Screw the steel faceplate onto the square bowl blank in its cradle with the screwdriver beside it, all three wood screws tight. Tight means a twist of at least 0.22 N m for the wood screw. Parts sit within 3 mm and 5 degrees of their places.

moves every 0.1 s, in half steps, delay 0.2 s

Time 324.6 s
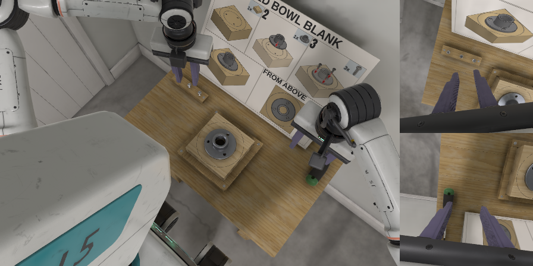C571 R557684301499600500425500566064e571627228 L483688354499600500598501479032e411601346

R563518506 L520558503499500498500e523532515
R542512504 L513540501e508530514
R520504503 L504520499e503516508
L502506499e500504503
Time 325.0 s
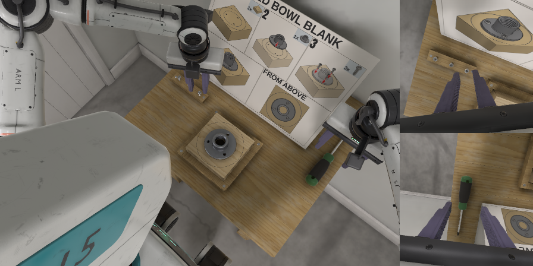C571 R571688302499600500425499566064e572630228 L488701355499600500598500481028e418608349

hold
R500500500 L500500500
L500502500500500500497
L500510500
L499520498
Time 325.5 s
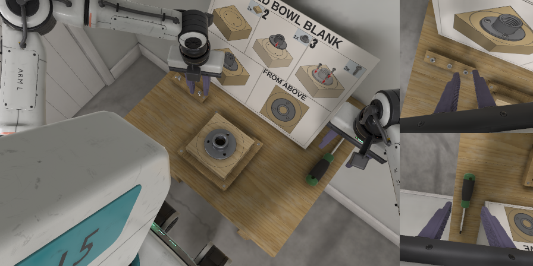C571 R571688302500600500425500566064e572630228 L488701354500600500598500481028e418608349

L499526498500500500497
L499524498
L500514500
hold
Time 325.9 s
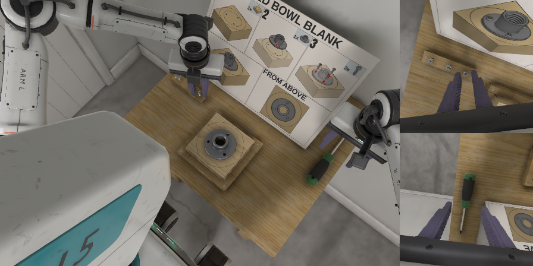C571 R571688302500600500425500566064e572630228 L488706354500600500598500481022e419610350

hold
L500500500500500500478
hold
hold
